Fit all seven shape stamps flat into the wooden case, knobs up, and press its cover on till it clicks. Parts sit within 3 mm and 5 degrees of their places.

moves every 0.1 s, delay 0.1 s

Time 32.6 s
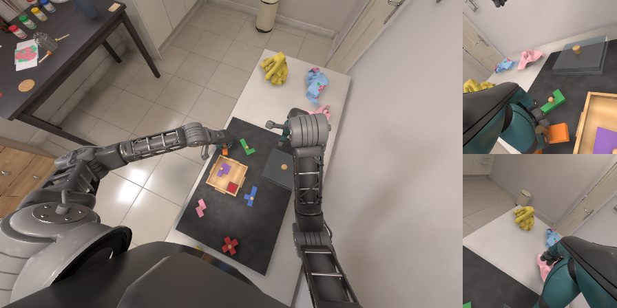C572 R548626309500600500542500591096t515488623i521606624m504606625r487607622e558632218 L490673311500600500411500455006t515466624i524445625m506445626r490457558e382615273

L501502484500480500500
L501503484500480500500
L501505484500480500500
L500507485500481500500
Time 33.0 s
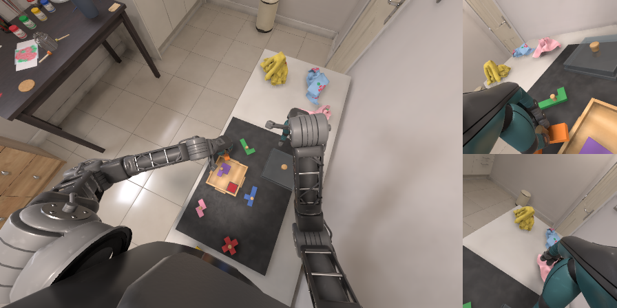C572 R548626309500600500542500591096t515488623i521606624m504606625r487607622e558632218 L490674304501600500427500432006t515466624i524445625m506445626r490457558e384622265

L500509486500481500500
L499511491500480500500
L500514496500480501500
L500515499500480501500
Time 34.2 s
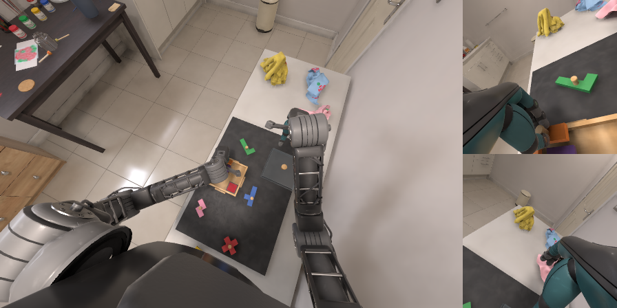C572 R548626309500600500542500591096t515488623i521606624m504606625r487607622e558632218 L490686300501600500493500400006t515466624i524445625m506445626r490457558e401639243

hold
hold
hold
hold
L500500499501500500500
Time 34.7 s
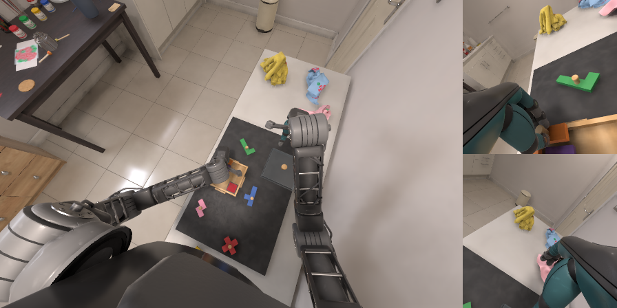C572 R548626309500600500542500591096t515488623i521606624m504606625r487607622e558632218 L490687300500600500495500400006t515466624i524445625m506445626r490457558e402639243

L500501499502500501500
L501502498502500502500
L501502499502500503500
L501502499503499502500
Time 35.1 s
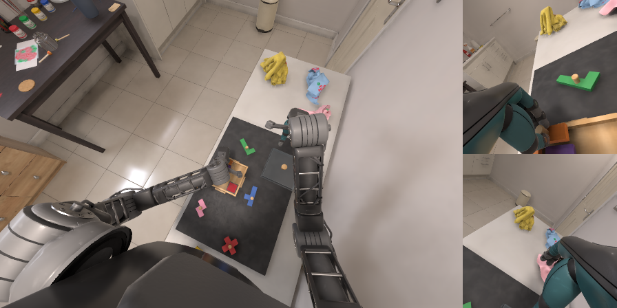C572 R548626309500600500542500591096t515488623i521606624m504606625r487607622e558632218 L490687299498600502495502400006t515466624i524445625m506445626r490457558e403639242

L501502499503499502500
L501502498502499502500
L501501499502500502500
hold
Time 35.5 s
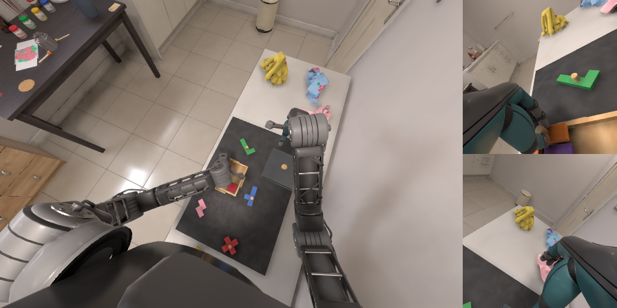C572 R548626309500600500542500591096t515488623i521606624m504606625r487607622e558632218 L491688299495600506496506400006t515466624i524445625m506445626r490457558e404640242

L499500500501500501500
hold
L500500500
hold
hold
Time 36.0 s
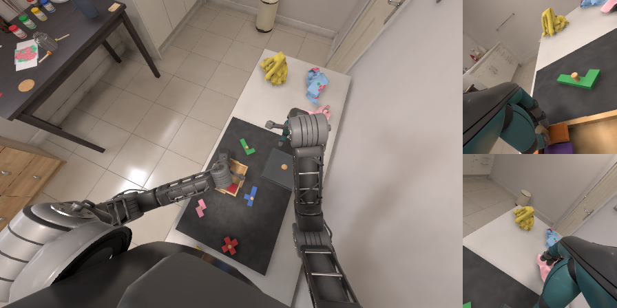C572 R548626309500600500542500591096t515488623i521606624m504606625r487607622e558632218 L490688299494600507496507400006t515466624i524445625m506445626r490457558e405640242

L501501500500499501500
L501501500501499502500
L501502500
L500502500
L499502500
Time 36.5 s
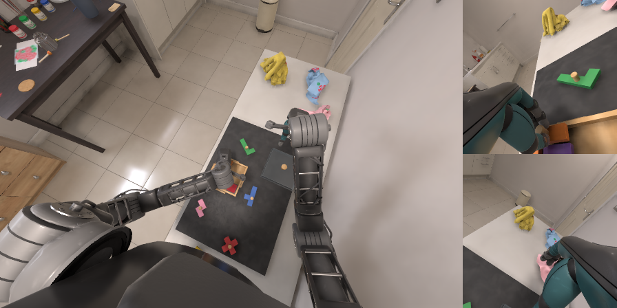C572 R548626309500600500542500591096t515488623i521606624m504606625r487607622e558632218 L491689299492599508496508400006t515466624i524445625m506445626r490457558e406640242

L500502500
L500503500
L500503500
L500503500
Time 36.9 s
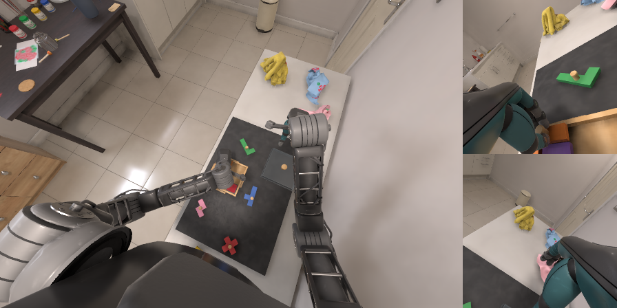C572 R548626309500600500542500591096t515488623i521606624m504606625r487607622e558632218 L490690299492599508496508400006t515466624i524445625m506445626r490457558e406640242

L500503500
hold
L500502499
L500502499
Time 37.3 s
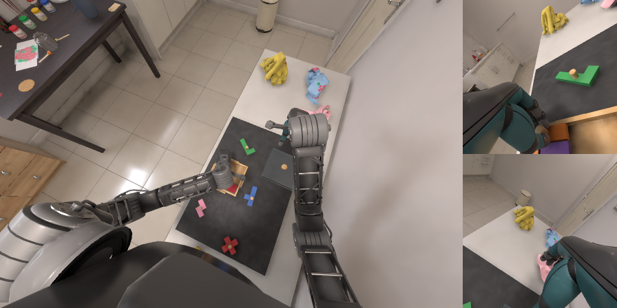C572 R548626309500600500542500591096t515488623i521606624m504606625r487607622e558632218 L490691299492599508496508400006t515466624i524445625m506445626r490457558e406640241

L500502499t501494499m499505498
hold
hold
Lt501495499m500504498
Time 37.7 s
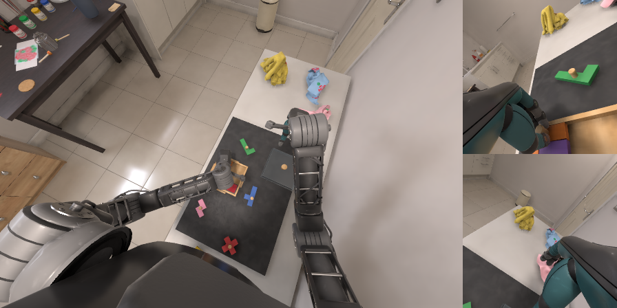C572 R548626309500600500542500591096t515488623i521606624m504606625r487607622e558632218 L490692299492599508496508400006t516466624i524445625m506445626r490457558e406641241

Lt501496499
L500500501500501500500r500501501
L499501502500502500500t500496499m500503499
hold
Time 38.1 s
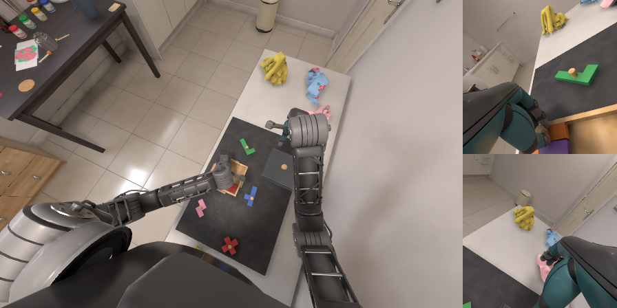C572 R548626309500600500542500591096t515488623i521606624m504606625r487607622e558632218 L490692299492599508496507400006t516466624i524445625m506445626r490458558e406640241

Lt500497499i500501500m500502499
Lt500499500m500501500
Lt500501500i500499500m500499500
Lt500503500i500497500m500497500
Lt500505500i500494500m500495500
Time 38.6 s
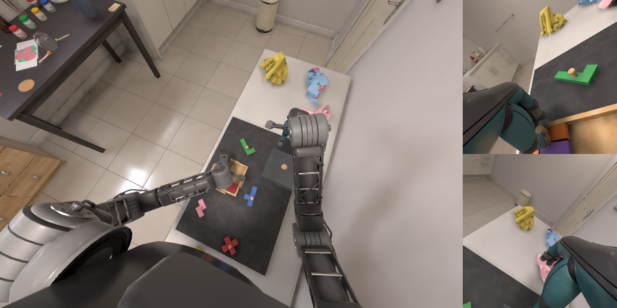C572 R548626309500600500542500591096t515488623i521606624m504606625r487607622e558632218 L490692299492599508495507400008t516467625i524445625m506445626r490458559e405640242

L500500500t500512500i500486500m500484499r500501503
Lt499512500i500489500m500488500r500501505
Lr500501505
Lt499503500m500499500r500500504
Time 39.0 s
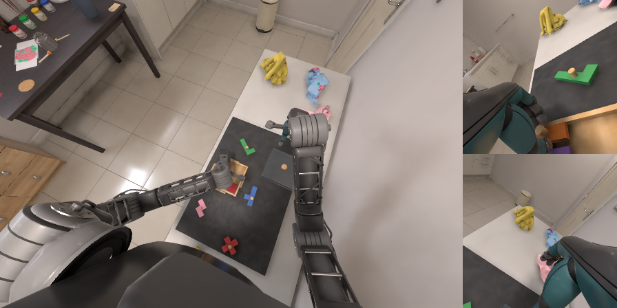C572 R548626309500600500542500591096t515488623i521606624m504606625r487607622e558632218 L490692299492599508495507400030t516477624i524433625m506431625r490459561e405640242

Lt500499500
hold
Lt500497500
Lt500497500r500500501
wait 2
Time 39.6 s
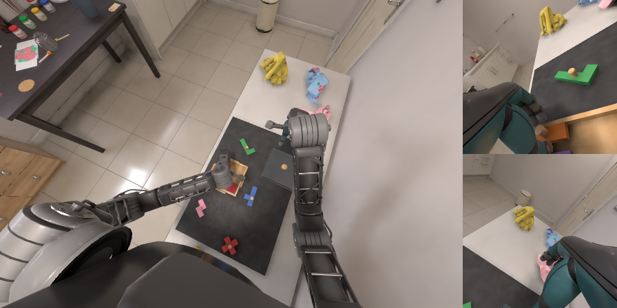C572 R548626309500600500542500591096t515488623i521606624m504606625r487607622e558632218 L490692299492599508495508400031t515477624i524431625m506431625r490459566e405640242

L500497500i500499500
L500493500
L500486500
L501480500499500499500e498499505
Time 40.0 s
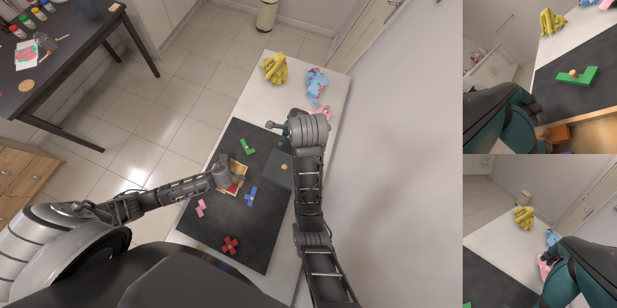C572 R548626309500600500542500591096t515488623i521606624m504606625r487607622e558632218 L490690299492599508495508400031t515476624i524430625m506431625r490459566e405640242

L508476505499501498500
L516477511
L525484517500501499500
L531492521499501498500
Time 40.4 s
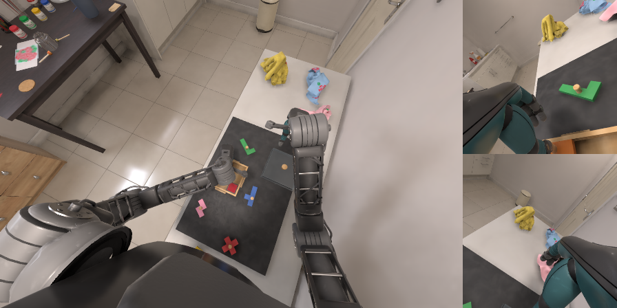C572 R548626309500600500542500591096t515488623i521606624m504606625r487607622e559632218 L495681302494600507494507400031t515476624i524430625m506431625r490459566e407640244

L533497523
L533499523499501498500
L534502522
L534505521500501498500e528495523
